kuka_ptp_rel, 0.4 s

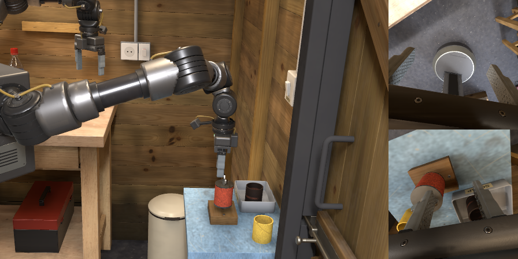R joints 116 41 -133 77 -69 24 -3, 582 -451 135, 0 0 -100, 80 60 0, 58. L joints 129 6 -123 66 -84 46 141, 595 154 333, 0 0 -100, 0 -100 0, 110. Torso joints 730. Camera -540 -1202 730, 75 57 -33, 62 -78 5

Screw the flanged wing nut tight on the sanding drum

R: PTP_REL {A1 0.77, A2 2.45, A3 -1.50, A4 -2.00, A5 -0.89, A6 0.56, A7 -20.21}
R: GRIP(57.2)
L: PTP_REL {A1 0.26, A2 0.25, A3 0.32, A4 0.51, A5 -0.11, A6 -0.15, A7 0.28}
SET_torso({t1 -0.9})
